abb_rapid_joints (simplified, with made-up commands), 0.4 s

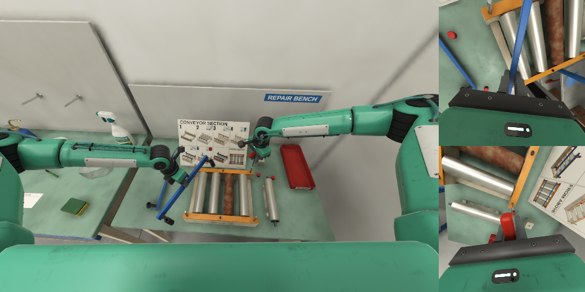R joints 92 37 -117 103 -95 64 130, 556 -180 1079, 0 0 -100, 90 45 0, 15. L joints 81 48 -113 120 74 -54 40, 444 158 1047, -2 -25 -97, -56 -80 22, 11. Torso joints 887. Base. Camera 134 0 1674, 65 -1 -76, -1 -100 0
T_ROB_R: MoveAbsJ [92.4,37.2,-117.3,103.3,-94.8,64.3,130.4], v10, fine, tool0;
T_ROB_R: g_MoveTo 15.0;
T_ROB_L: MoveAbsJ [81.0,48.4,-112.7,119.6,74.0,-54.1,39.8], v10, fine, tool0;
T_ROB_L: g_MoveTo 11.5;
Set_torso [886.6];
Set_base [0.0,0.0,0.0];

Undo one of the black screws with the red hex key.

T_ROB_R: MoveAbsJ [91.7,33.8,-118.5,110.5,-99.3,63.8,128.0], v200, fine, tool0;
T_ROB_R: g_MoveTo 0.1;
T_ROB_L: MoveAbsJ [77.6,57.4,-111.3,111.5,85.4,-47.1,42.6], v300, fine, tool0;
T_ROB_L: g_MoveTo 0.5;
